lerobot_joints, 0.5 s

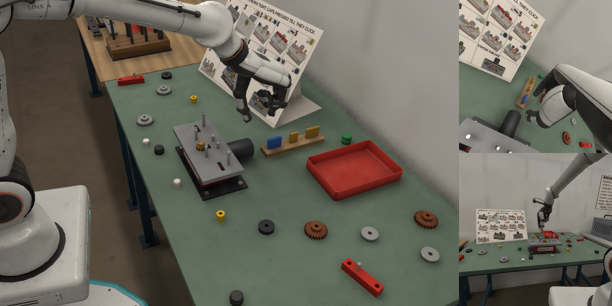R joints -18 6 108 -18 35 5, 633 189 143, 0 0 -100, 98 18 0, 27, tips 21 33 176, 21 100 179, 8 62 106, -14 57 94, -30 56 85. Torso joints 392. Base. Camera 358 -676 755, 17 75 -64, 98 -22 0
{"j1.pos": -17.9, "j2.pos": 5.7, "j3.pos": 107.6, "j4.pos": -18.1, "j5.pos": 35.0, "j6.pos": 4.7, "grip.pos": 20, "thumb_x.pos": 21.3, "thumb_y.pos": 33.1, "thumb_z.pos": 176.2, "index_x.pos": 21.4, "index_y.pos": 100.0, "index_z.pos": 178.6, "middle_x.pos": 8.5, "middle_y.pos": 62.1, "middle_z.pos": 105.7, "ring_x.pos": -13.8, "ring_y.pos": 56.7, "ring_z.pos": 94.0, "little_x.pos": -30.2, "little_y.pos": 55.6, "little_z.pos": 84.7, "t1.pos": 392.1, "forward.pos": 0.0, "left.pos": 0.0, "turn_left.pos": 0.0}

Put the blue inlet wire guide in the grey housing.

{"j1.pos": -16.9, "j2.pos": 15.2, "j3.pos": 103.3, "j4.pos": -17.0, "j5.pos": 27.6, "j6.pos": 7.1, "grip.pos": 20, "thumb_x.pos": 20.7, "thumb_y.pos": 32.7, "thumb_z.pos": 177.0, "index_x.pos": 21.1, "index_y.pos": 100.3, "index_z.pos": 178.5, "middle_x.pos": 8.3, "middle_y.pos": 62.1, "middle_z.pos": 105.6, "ring_x.pos": -13.8, "ring_y.pos": 56.7, "ring_z.pos": 94.1, "little_x.pos": -30.0, "little_y.pos": 55.7, "little_z.pos": 84.7, "t1.pos": 392.1, "forward.pos": -0.1, "left.pos": 0.1, "turn_left.pos": 0.0}
